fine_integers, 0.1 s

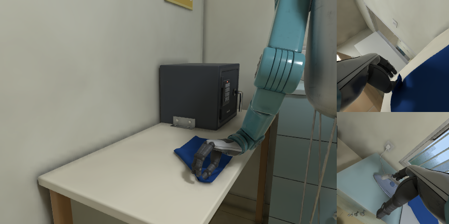R 403 76 1215, 0 0 -100, 100 0 0, 96, tips 15 -12 123, 21 106 124, 4 106 125. L -192 411 777, -67 24 -71, 66 -24 -71, 24, tips 15 -28 124, 21 -67 125, 4 -66 125. Camera -757 176 1091, 84 50 -23, 51 -86 -1
40268,7605,121480,-22202,-22209,31,9600,1500,-1199,12308,2123,10561,12426,403,10631,12533,-19236,41146,77699,-19936,-13989,5829,2380,1500,-2768,12398,2078,-6663,12499,407,-6632,12517

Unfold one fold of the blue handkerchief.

40270,7608,121482,-22203,-22209,31,9600,1500,-1198,12309,2123,10560,12426,403,10630,12534,-19897,41179,78849,-20263,-14242,5526,2545,1500,-2568,12498,2075,-6671,12497,415,-6635,12503
